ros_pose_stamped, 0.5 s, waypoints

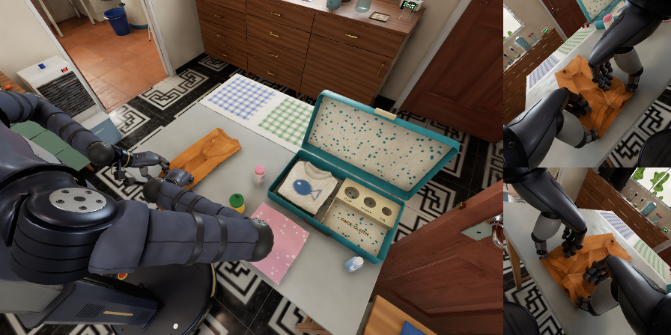R 318 -19 27, 0 11 -99, 91 41 4, 35, tips 15 22 124, 21 72 125, 4 72 126, -13 72 122, -28 74 109. L 314 79 29, 0 -11 -99, -94 34 -4, 35, tips 14 -22 124, 21 -72 125, 4 -72 125, -13 -72 122, -27 -74 110. Base. Camera 125 -494 765, 47 33 -82, 57 -82 -1
right_pose: {position: {x: 0.3179, y: -0.0191, z: 0.0270}, orientation: {x: -0.542, y: -0.838, z: -0.044, w: 0.030}}
right_gripper: {position: 0.0351}
right_thumb: {thumb_x: 0.0148, thumb_y: 0.0220, thumb_z: 0.1243}
right_index: {index_x: 0.0210, index_y: 0.0721, index_z: 0.1254}
right_middle: {middle_x: 0.0036, middle_y: 0.0720, middle_z: 0.1257}
right_ring: {ring_x: -0.0126, ring_y: 0.0722, ring_z: 0.1220}
right_little: {little_x: -0.0280, little_y: 0.0740, little_z: 0.1094}
left_pose: {position: {x: 0.3143, y: 0.0793, z: 0.0288}, orientation: {x: 0.571, y: -0.819, z: 0.045, w: 0.029}}
left_gripper: {position: 0.0346}
left_thumb: {thumb_x: 0.0145, thumb_y: -0.0223, thumb_z: 0.1245}
left_index: {index_x: 0.0212, index_y: -0.0719, index_z: 0.1254}
left_middle: {middle_x: 0.0040, middle_y: -0.0719, middle_z: 0.1254}
left_ring: {ring_x: -0.0126, ring_y: -0.0724, ring_z: 0.1215}
left_little: {little_x: -0.0273, little_y: -0.0741, little_z: 0.1096}
base: {forward: 0.0000, left: 0.0000, turn_left: 0.000}

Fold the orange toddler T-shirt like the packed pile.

right_pose: {position: {x: 0.3178, y: -0.0201, z: 0.0138}, orientation: {x: -0.542, y: -0.838, z: -0.045, w: 0.033}}
right_gripper: {position: 0.0352}
right_thumb: {thumb_x: 0.0150, thumb_y: 0.0223, thumb_z: 0.1243}
right_index: {index_x: 0.0209, index_y: 0.0712, index_z: 0.1254}
right_middle: {middle_x: 0.0036, middle_y: 0.0712, middle_z: 0.1256}
right_ring: {ring_x: -0.0126, ring_y: 0.0718, ring_z: 0.1220}
right_little: {little_x: -0.0280, little_y: 0.0742, little_z: 0.1094}
left_pose: {position: {x: 0.3138, y: 0.0803, z: 0.0173}, orientation: {x: 0.572, y: -0.819, z: 0.045, w: 0.030}}
left_gripper: {position: 0.0348}
left_thumb: {thumb_x: 0.0146, thumb_y: -0.0223, thumb_z: 0.1245}
left_index: {index_x: 0.0211, index_y: -0.0711, index_z: 0.1253}
left_middle: {middle_x: 0.0040, middle_y: -0.0712, middle_z: 0.1253}
left_ring: {ring_x: -0.0125, ring_y: -0.0717, ring_z: 0.1215}
left_little: {little_x: -0.0274, little_y: -0.0738, little_z: 0.1096}
